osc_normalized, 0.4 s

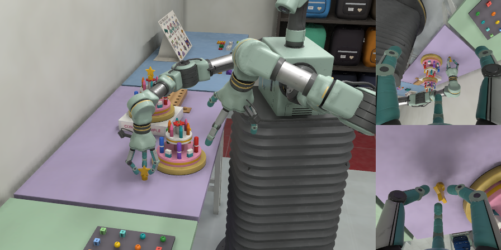R 556 106 47, 0 0 -100, -89 -45 0, 40, tips 0 -28 147, 24 14 147, -24 14 147. L 323 380 341, 17 -39 -91, 61 76 -22, 142, tips 0 82 147, 71 -41 147, -71 -41 147. Base. Camera 511 1413 831, -8 -90 -43, -100 8 1

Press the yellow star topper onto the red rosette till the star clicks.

[0.000, 0.000, 0.000, 0.000, 0.000, 0.000, 0.59, 0.000, 0.037, 0.000, -0.028, -0.012, -0.002, 0.032, -0.018, -0.002, 0.000, 0.000, 0.000, 0.000, 0.000, 0.000, -1.00, 0.000, 0.000, 0.000, 0.000, 0.000, 0.000, 0.000, 0.000, 0.000, 0.000, 0.000, 0.000]
